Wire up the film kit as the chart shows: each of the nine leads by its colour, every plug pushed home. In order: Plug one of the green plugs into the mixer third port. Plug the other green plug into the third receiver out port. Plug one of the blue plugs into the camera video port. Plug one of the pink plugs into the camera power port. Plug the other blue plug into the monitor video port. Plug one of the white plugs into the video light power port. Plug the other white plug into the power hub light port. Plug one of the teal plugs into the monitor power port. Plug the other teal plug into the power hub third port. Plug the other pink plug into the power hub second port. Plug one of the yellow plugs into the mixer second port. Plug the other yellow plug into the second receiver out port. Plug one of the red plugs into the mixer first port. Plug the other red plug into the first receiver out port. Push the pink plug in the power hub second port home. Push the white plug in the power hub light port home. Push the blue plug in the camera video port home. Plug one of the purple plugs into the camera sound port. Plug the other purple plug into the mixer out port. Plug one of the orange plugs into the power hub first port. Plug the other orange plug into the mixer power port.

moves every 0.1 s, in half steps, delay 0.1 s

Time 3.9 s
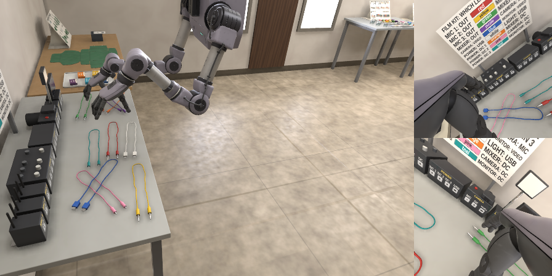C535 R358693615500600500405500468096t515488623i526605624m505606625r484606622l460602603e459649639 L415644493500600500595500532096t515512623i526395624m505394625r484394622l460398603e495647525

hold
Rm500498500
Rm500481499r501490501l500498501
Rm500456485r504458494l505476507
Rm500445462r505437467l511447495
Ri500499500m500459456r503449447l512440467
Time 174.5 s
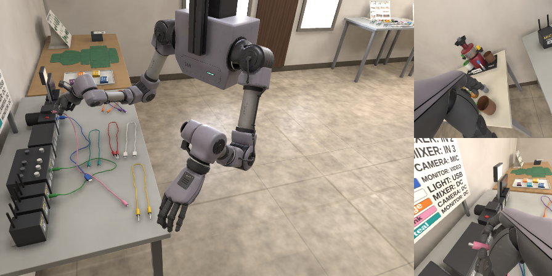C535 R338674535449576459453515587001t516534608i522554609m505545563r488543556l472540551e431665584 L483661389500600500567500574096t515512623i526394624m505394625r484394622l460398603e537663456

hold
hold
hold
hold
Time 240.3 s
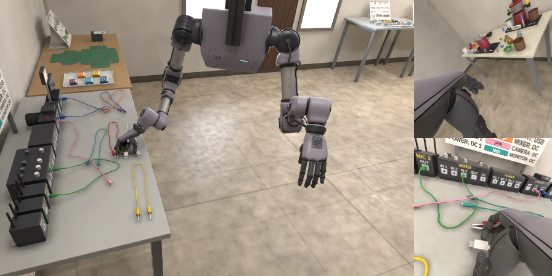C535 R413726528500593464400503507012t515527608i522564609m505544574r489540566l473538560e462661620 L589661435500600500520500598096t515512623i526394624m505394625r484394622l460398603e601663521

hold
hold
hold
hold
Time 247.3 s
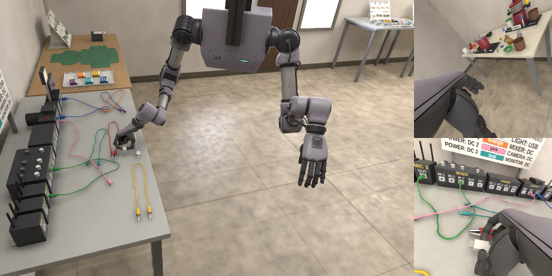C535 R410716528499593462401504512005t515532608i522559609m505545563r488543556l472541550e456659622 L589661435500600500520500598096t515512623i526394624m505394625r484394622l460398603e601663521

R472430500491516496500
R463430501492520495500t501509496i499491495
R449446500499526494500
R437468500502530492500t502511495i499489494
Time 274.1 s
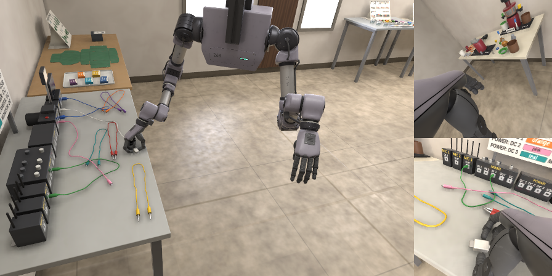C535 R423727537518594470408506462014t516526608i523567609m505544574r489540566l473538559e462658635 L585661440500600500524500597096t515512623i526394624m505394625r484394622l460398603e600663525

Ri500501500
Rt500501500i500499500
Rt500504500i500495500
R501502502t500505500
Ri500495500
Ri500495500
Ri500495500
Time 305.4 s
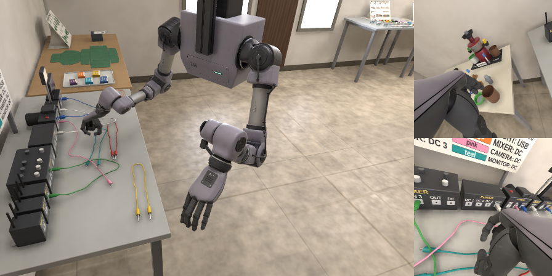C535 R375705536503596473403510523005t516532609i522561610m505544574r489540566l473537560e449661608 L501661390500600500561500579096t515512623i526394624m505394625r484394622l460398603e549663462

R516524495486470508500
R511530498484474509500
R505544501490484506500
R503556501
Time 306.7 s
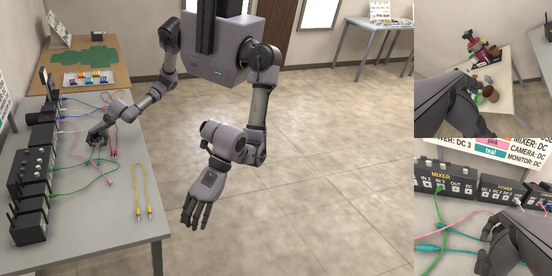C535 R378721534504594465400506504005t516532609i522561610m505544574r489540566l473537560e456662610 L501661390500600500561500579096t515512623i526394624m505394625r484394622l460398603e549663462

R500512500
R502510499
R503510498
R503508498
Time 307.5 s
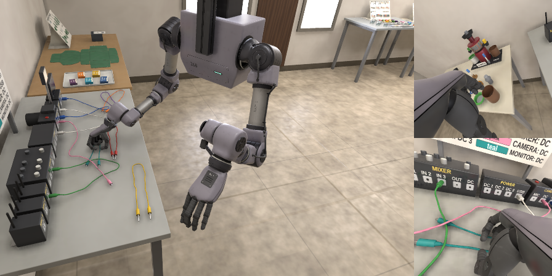C535 R378724534504594465400506504005t516532609i522561610m505544574r489540566l473537560e458663608 L501661390500600500561500579096t515512623i526394624m505394625r484394622l460398603e549663462

R499502498
R497504499
R498504501
R501504502
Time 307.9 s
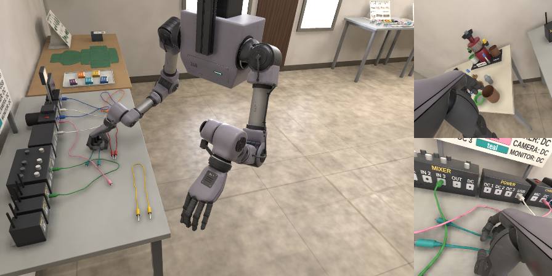C535 R378725534504594465400506504005t516532609i522561610m505544574r489540566l473537560e458663607 L501661390500600500561500579096t515512623i526394624m505394625r484394622l460398603e549663462

R501504502
R500504500
R500504500
R502504499
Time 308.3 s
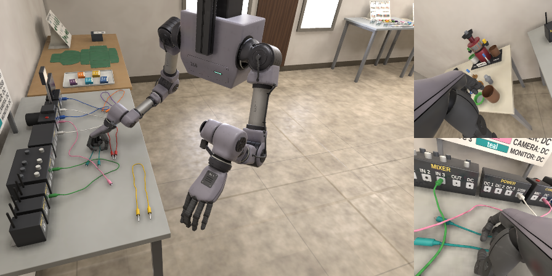C535 R378726534504594465400506504005t516532609i522561610m505544574r489540566l473537560e458664607 L501661390500600500561500579096t515512623i526394624m505394625r484394622l460398603e549663462

hold
R500502500
hold
R500504500
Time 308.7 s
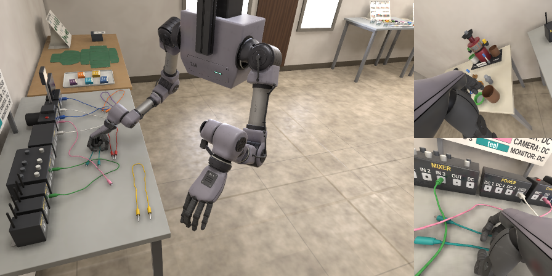C535 R378727534504594465400506504005t516532609i522561610m505544574r489540566l473537560e458664607 L501661390500600500561500579096t515512623i526394624m505394625r484394622l460398603e549663462

R500504500
R499504498
R497504499
R500500500
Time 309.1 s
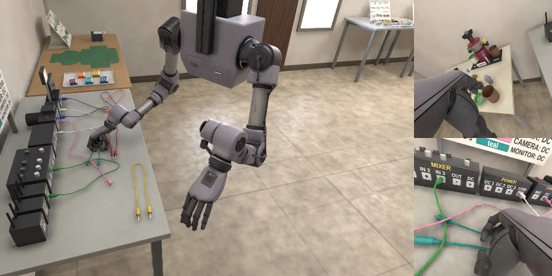C535 R378727534504594465400506504005t516532608i522561610m505544574r489540566l473537560e458664606 L501661390500600500561500579096t515512623i526394624m505394625r484394622l460398603e549663462

hold
R500500500
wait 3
Rt500503500i500498500
Rt500506500i500495500
hold
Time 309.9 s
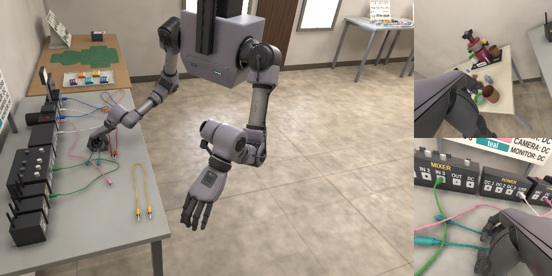C535 R378727534504594465400506504002t516534608i522559610m505544574r489540566l473537560e458664606 L501661390500600500561500579096t515512623i526394624m505394625r484394622l460398603e549663462

Ri500495500
Rt500502500i500495500
Rt500502500i500495500
R500502500t500503500i500495500
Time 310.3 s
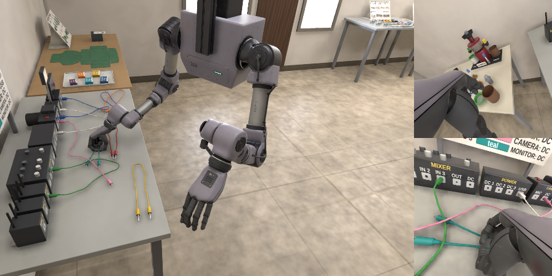C535 R378727534504594465400506504000t516538608i521553610m505544574r489540566l473537560e458664606 L501661390500600500561500579096t515512623i526394624m505394625r484394622l460398603e549663462

Rt499504500i499495499
R500504500i499495498
R500504500t500501500i500498499
Rt500502499i500497498m500500499r500500499l500500499
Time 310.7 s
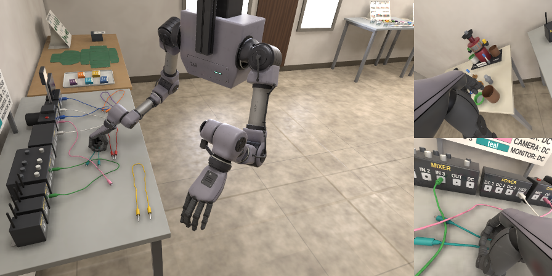C535 R378727534504594465400505504000t516539609i521551610m505544574r489540566l473537560e458664606 L501661390500600500561500579096t515512623i526394624m505394625r484394622l460398603e549663462

R500502500t500504498i500495497m500500497r500500497l500500497
hold
Rm500500497r500500497l500500497
Rm500500497r500500497l500500498
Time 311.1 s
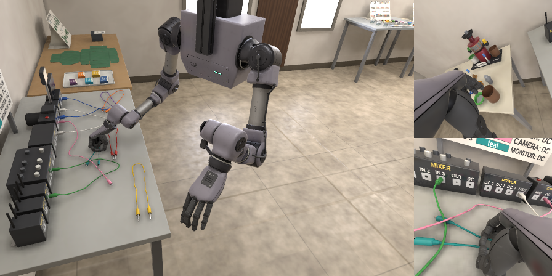C535 R378727534504594465400506504000t516539608i521551610m505544571r489540563l473537557e458664606 L501661390500600500561500579096t515512623i526394624m505394625r484394622l460398603e549664462

Rm500500497l500500498
Rm500500497r500500497l500500498
Rm500500497l500501498
Rm500500497r500501498l500501498
Rm500500497r500501498
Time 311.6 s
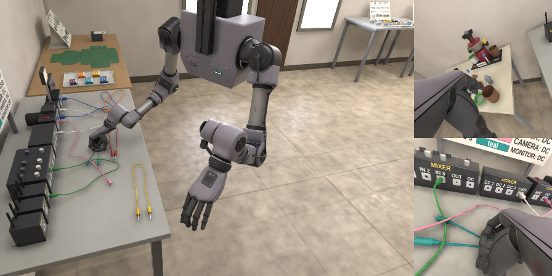C535 R378727534504594465400506504000t516539608i521551610m505544567r489540559l473538554e458664606 L501661390500600500561500579096t515512623i526394624m505394625r484394622l460398603e549663462

Rm500501498l500501499
Rr500501499
Rl500501499
R500498500
R500494500
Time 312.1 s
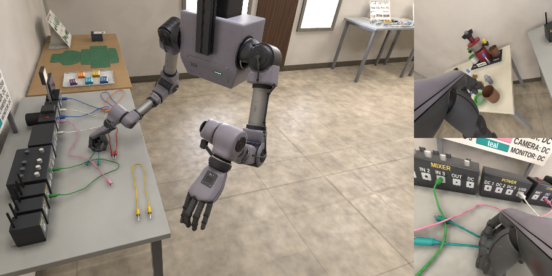C535 R378727534504594465400506504000t516539609i521551610m505545564r488542557l472539552e458664606 L501661390500600500561500579096t515512623i526394624m505394625r484394622l460398603e549663462

R500490500
R500486500t500503499i500497498m500500501r500500501l500500501
R499484503m500499502r500500502l500500502
R497486511m500499503r500499502l500499502
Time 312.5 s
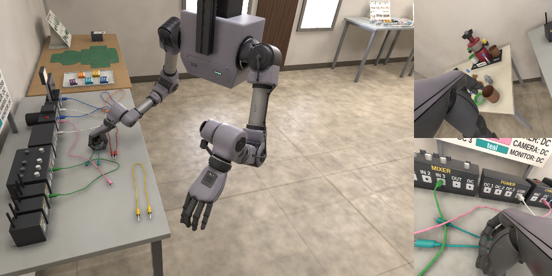C535 R378724534504594465400506504000t516539609i521551610m505544565r488542558l472539553e457663608 L501661390500600500561500579096t515512623i526394624m505394625r484394622l460398603e549663462

R496486521
R494486525
R494488525r500500501l500500501
R495486524
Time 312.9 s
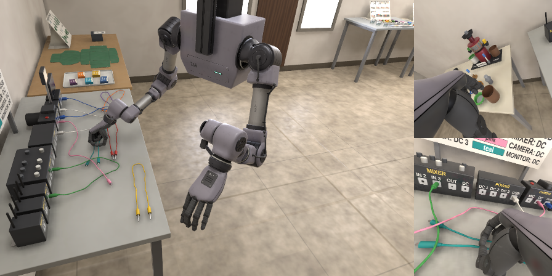C535 R376721539504594465400506504000t516539609i521551610m505544568r488541560l473539554e454659614 L501661390500600500561500579096t515512623i526394624m505394625r484394622l460398603e549663462

R495486524
R494486525
R495486524
R496490514
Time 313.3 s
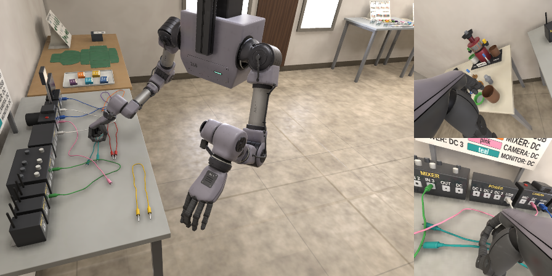C535 R375718544504594465400506504000t516539609i521551610m505544568r488541560l473539555e450653621 L501661390500600500561500579096t515512623i526394624m505394625r484394622l460398603e549663462

hold
hold
hold
hold
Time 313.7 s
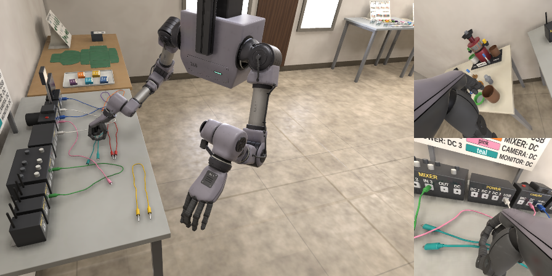C535 R375718544504594465400506504000t516539609i521551610m505544568r488541560l473539555e449652622 L501661390500600500561500579096t515512623i526394624m505394625r484394622l460398603e549663462

hold
R499508510
R498516520
R495518524
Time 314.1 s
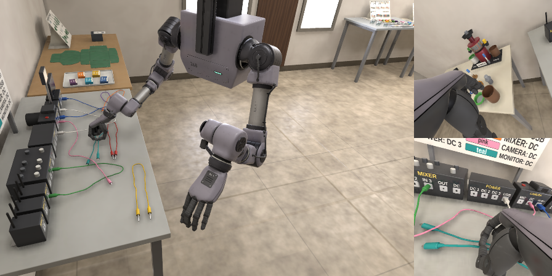C535 R375719546504594465400506504000t516539609i521551610m505544568r488541560l473539555e449651623 L501661390500600500561500579096t515512623i526394624m505394625r484394622l460398603e549663462

R495516519
R493514520
R493516523
R494516525
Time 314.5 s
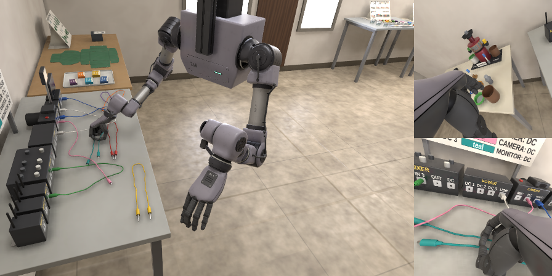C535 R374723551504594465400506504000t516539609i521551610m505544568r488541560l473539555e448650625 L501661390500600500561500579096t515512623i526394624m505394625r484394622l460398603e549663462

R497518523
R499514514
R500510504
hold
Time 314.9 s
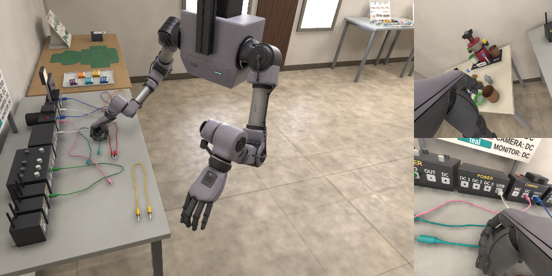C535 R373726554504594465400506504000t516539609i521551610m505544568r488541560l473539555e448649626 L501661390500600500561500579096t515512623i526394624m505394625r484394622l460398603e549663462

hold
hold
hold
Rt500500499i500500499m500500502r500500501l500500501
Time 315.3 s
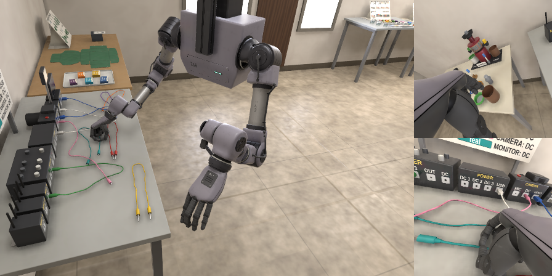C535 R373726554504594465400506504000t516539609i521551610m505544568r488541560l473539555e449649625 L501661390500600500561500579096t515512623i526394624m505394625r484394622l460398603e549663462

Rt500493500i501509500m500500504r500499504l500499503
Rt499488501i501514499m500500506r500499505l500499504
Rt499489500i501514500r500499504
Rl500500502
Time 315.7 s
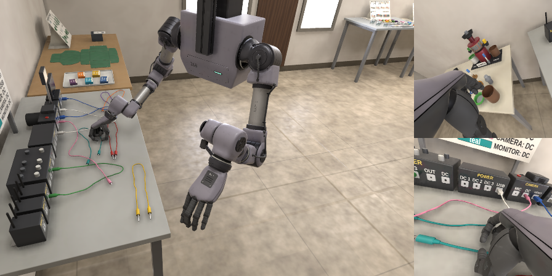C535 R373726554504594465400506504009t515529609i522563609m505543573r489540565l473538559e449649625 L501661390500600500561500579096t515512623i526394624m505394625r484394622l460398603e549663462

Rm500500501
hold
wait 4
R500492500
R499484498502500499500
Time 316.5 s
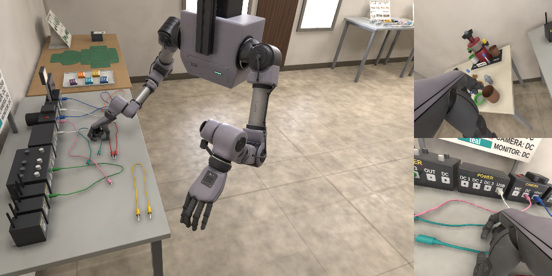C535 R373725554504594465400506504013t515527608i523566610m505543574r489540566l473538560e448649626 L501661390500600500561500579096t515512623i526394624m505394625r484394622l460398603e549663462

R501476495503502498500
R505476485506504499500
R508482470508506498500
R509492453508508498500
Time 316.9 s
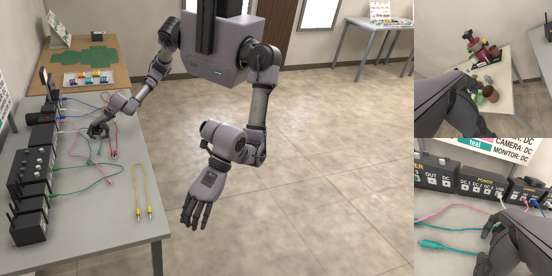C535 R374721551504595469400507507013t515527608i523566610m505543574r489540566l473538560e448650624 L501661390500600500561500579096t515512623i526394624m505394625r484394622l460398603e549663462

R511498445504506500500
R513500444503504501500
R511500447498502501500
R509500448
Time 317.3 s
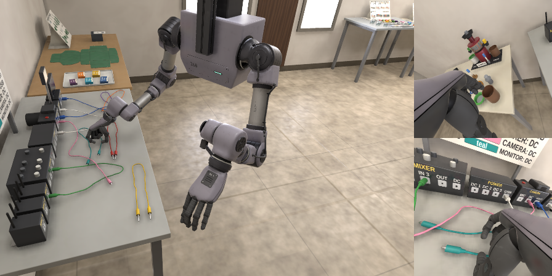C535 R377720539503595470401506511013t515527608i523566610m505543574r489540566l473538560e455661611 L501661390500600500561500579096t515512623i526394624m505394625r484394622l460398603e549664462

R510502454496500500500
R511500459494500501500
R508500470494498501500
R505500481496498500500
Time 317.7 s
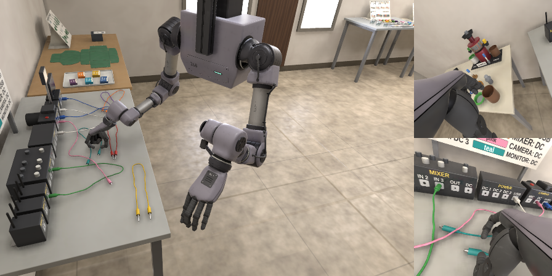C535 R379720530502594467401506510013t515527608i523566610m505543574r489540566l473538560e459666603 L501661390500600500561500579096t515512623i526394624m505394625r484394622l460398603e549664462

R502500492
hold
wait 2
R501502502
R501508502497500499500
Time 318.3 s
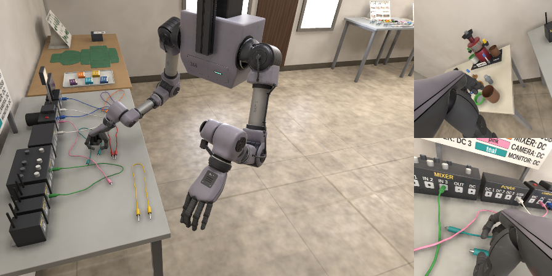C535 R379720529503594466401506510013t515527608i523566610m505543574r489540566l473538560e460666602 L501661390500600500561500579096t515512623i526394624m505394625r484394622l460398603e549663462

R502510503
R500510504497500499500
R500510504497500499500
R503512505497500499500
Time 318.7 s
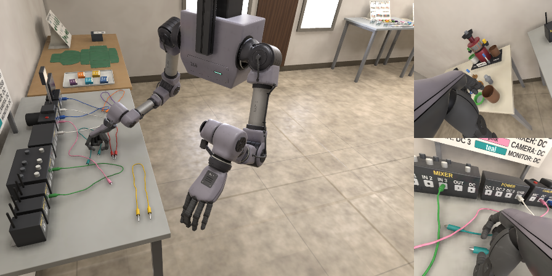C535 R379723530503593464401507510013t515527608i523566610m505543574r489540566l473538560e460666603 L501661390500600500561500579096t515512623i526394624m505394625r484394622l460398603e549663462

R503512505497500499500
R502510503
hold
R500502500
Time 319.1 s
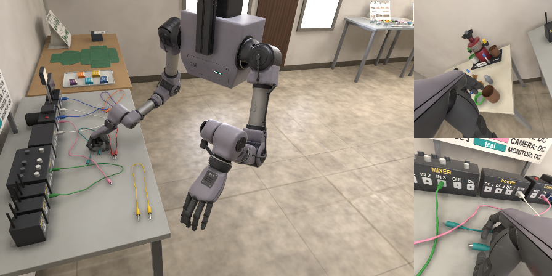C535 R380725531504593463401508509013t515527608i523566610m505543574r489540566l473538560e460665604 L501661390500600500561500579096t515512623i526394624m505394625r484394622l460398603e549663462

R502504499
R502504499
R501504502
hold
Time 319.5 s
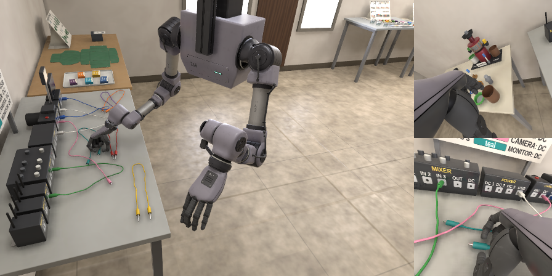C535 R380725530504593463401508509013t515527608i523566610m505543574r489540566l473538560e460665603 L501661390500600500561500579096t515512623i526394624m505394625r484394622l460398603e549663462

R499502503
R500502500
R500504500
R499504498
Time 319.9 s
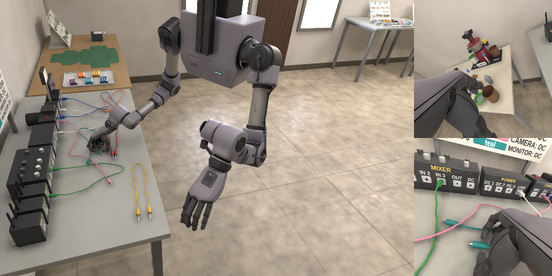C535 R380726531504593463401508509013t515527608i523566610m505543574r489540566l473538560e460665604 L501661390500600500561500579096t515512623i526394624m505394625r484394622l460398603e549663462

R499504498
hold
R499504498
hold
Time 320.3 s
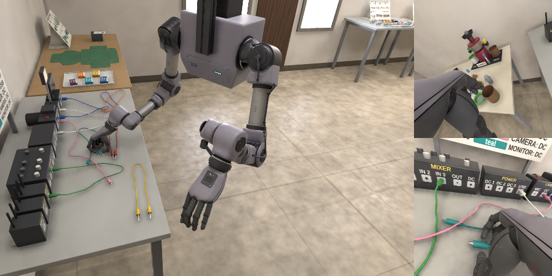C535 R380727531504593463401508509013t515527608i523566610m505543574r489540566l473538560e461666603 L501661390500600500561500579096t515512623i526394624m505394625r484394622l460398603e549663462

R500504500
hold
R500500500
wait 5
Rt500501500
Rt500505500i499496500
R501502502
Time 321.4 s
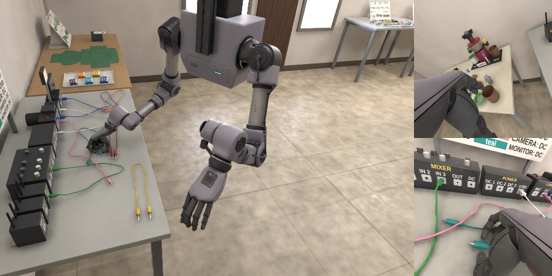C535 R379727530504593463401508509013t515527608i523566609m505543574r489540566l473538560e460666603 L501661390500600500561500579096t515512623i526394624m505394625r484394622l460398603e549663462

Ri499495500
R501504502i499495500
Ri500495500
R500502500t500502500i500495500
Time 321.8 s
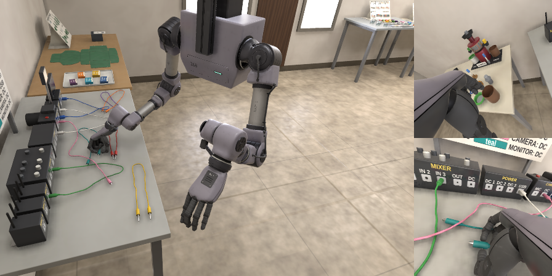C535 R379727530503593463401507509005t515531608i522560609m505543574r489540566l473538560e460666603 L501661390500600500561500579096t515512623i526394624m505394625r484394622l460398603e549663462

Rt500503500i500495500
Ri500495500
Rt500501500i500499499
Rt500503499i500498498m500500498r500500498l500500498
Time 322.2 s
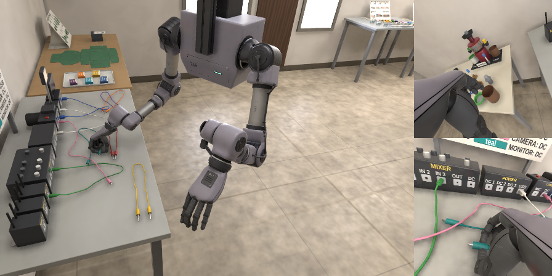C535 R379727530503593463401507509002t516532608i522555610m505543574r489540566l473538560e460666603 L501661390500600500561500579096t515512623i526394624m505394625r484394622l460398603e549663462

Rm500500497r500500497
Rt500504499i499496498m500500497l500500497
Rm500500497r500500497
Rm500500497r500500497l500500498
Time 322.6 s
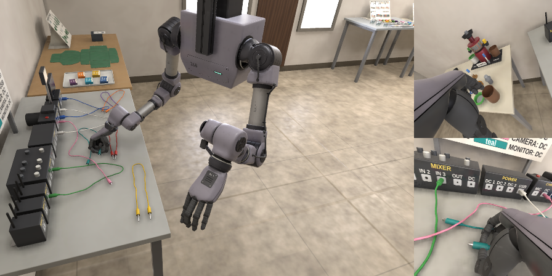C535 R380727530504593463401508509001t516533607i522555609m505543571r489540563l473538557e460666603 L501661390500600500561500579096t515512623i526394624m505394625r484394622l460398603e549663462

Rm500500497l500500498
Rm500500497r500500497l500500498
R500500500t501504499m500500497r500501498l500500498
R500496500t501510497i499491496m500501498l500501498
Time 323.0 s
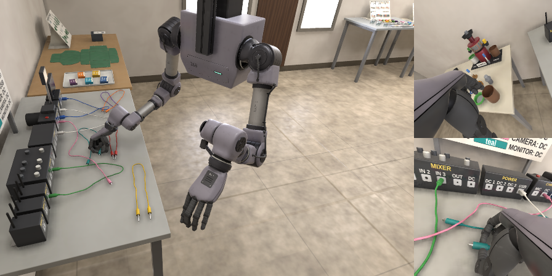C535 R380727530504593463401508510001t515533608i522555609m505544567r489540559l473538555e460666603 L501661390500600500561500579096t515512623i526394624m505394625r484394622l460398603e549663462

R500490500t502516493i499486491m500501498r500502499
R500484500t502512494i499489493m500501498r500501499l500501499
R500482500t502507497i499493496m500501497r500501498l500501498
R500480500r500501498
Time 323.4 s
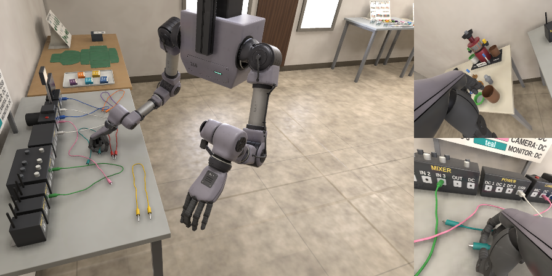C535 R380725531503593463401508509000t514535608i522555609m505545564r488542558l473539553e460665604 L501661390500600500561500579096t515512623i526394624m505394625r484394622l460398603e549663462

R499480498
R499486498l500501499
hold
hold
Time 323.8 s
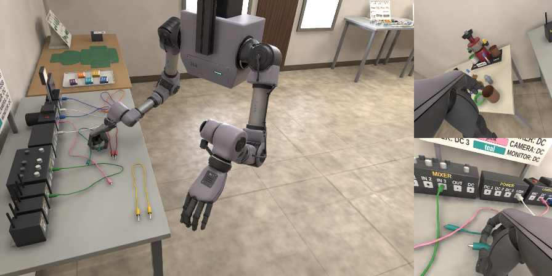C535 R380721530504593463401508510001t514534608i522555609m505545563r488543556l472540551e459665605 L501661390500600500561500579096t515512623i526394624m505394625r484394622l460398603e549663462

R500490493497502499500
R498476485496506500500
R496460474491512501500
R496446465488516500500
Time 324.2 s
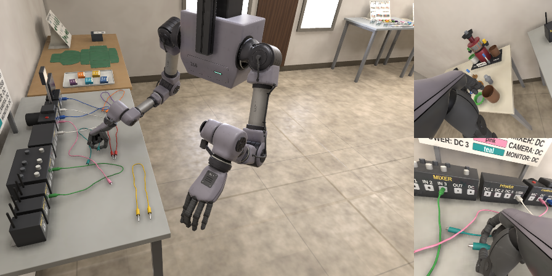C535 R379718528502592460401508513001t514534608i522555609m505545563r488543556l472540551e460666603 L501661390500600500561500579096t515512623i526394624m505394625r484394622l460398603e549663462

R494436462487520501500
R488430463485524502500
R482428473484526500500
R476428484486528499500
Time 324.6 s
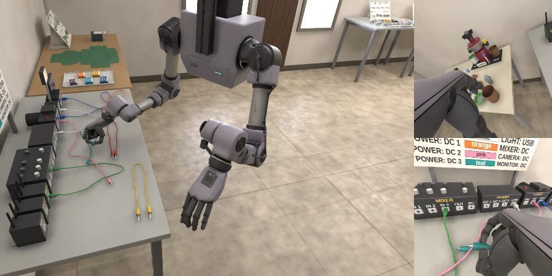C535 R377703520494587451404509528001t514534608i522555609m505545563r488543556l472540551e459668597 L501661390500600500561500579096t515512623i526394624m505394625r484394622l460398603e549663462

R469428490486528499500t503509496i499492495
R463428492485528502500t503511495i499490494
R457432498484528505500t504512494i499489493
R456438505484528505500t504514493i499487492
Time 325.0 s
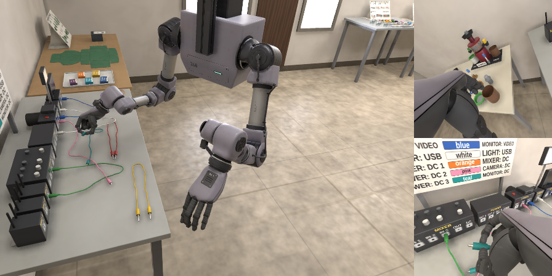C535 R370687518483581443412513546001t515534608i522555609m505545563r488543556l472540551e451668593 L501661390500600500561500579096t515512623i526394624m505394625r484394622l460398603e549663462

R458448511487530505500t504516491i499486490
R459460517490530506500t504515492i499486491
R460478531494532501500t503512494i499489493
R462494546501532497500t503508496i499493496r500501499
